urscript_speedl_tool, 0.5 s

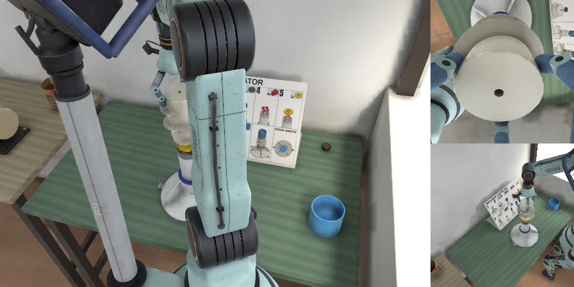R -127 564 777, 1 100 0, 89 0 45, 80, tips 0 -52 146, 40 22 146, -40 22 147. Base. Camera 976, -5 69 72, 100 7 0

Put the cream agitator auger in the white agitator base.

speedl(in_tool([0.001, -0.003, 0.037, 0.00, 0.00, 0.00]), a=5)
rq_move(139)
set_thumb([0.000, 0.002, 0.000])
set_index([-0.005, -0.001, 0.000])
set_middle([0.003, 0.000, 0.000])
set_base([0.000, 0.000, 0.000])
